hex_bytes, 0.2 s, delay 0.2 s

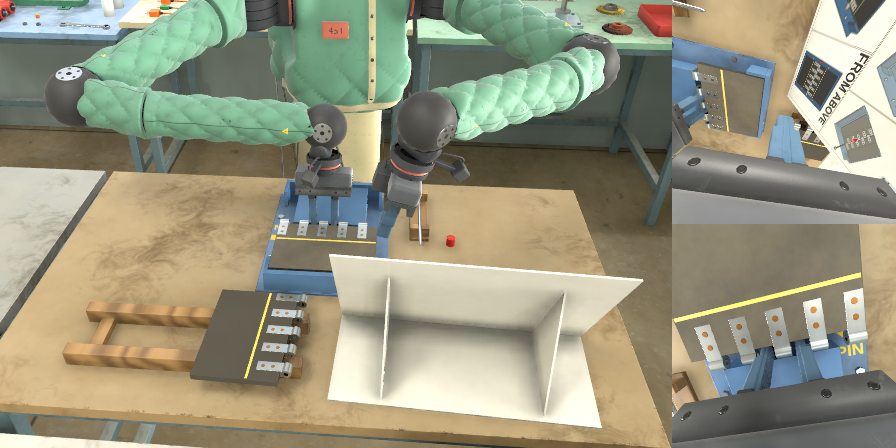R -28 795 1069, -1 98 -19, -100 0 8, 29. L 77 647 858, -26 97 3, -9 1 -100, 0. Base. Camera 839, 0 60 80, 100 0 0

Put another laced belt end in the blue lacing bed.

81C7F47367EB7C37DEC38802806805800800800FF0800800800
